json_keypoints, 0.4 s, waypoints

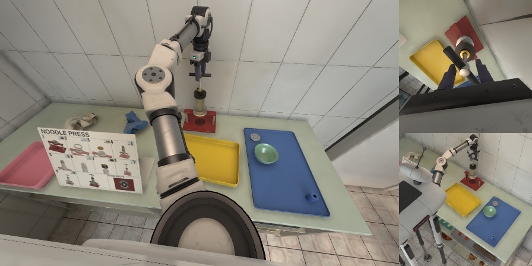R 891 74 1142, 0 0 -100, 93 -38 0, 46. Base. Camera 246 8 1474, 64 7 -77, 11 -99 0
{"arm": {"points": [890.2, 73.4, 1261.7, 859.9, 86.0, 1141.6, 921.3, 61.0, 1141.8]}, "base": [0.0, 0.0, 0.000]}

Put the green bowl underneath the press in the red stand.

{"arm": {"points": [881.9, 63.3, 1300.5, 851.0, 76.0, 1180.5, 912.1, 50.5, 1180.4]}, "base": [-0.8, -0.4, 0.000]}
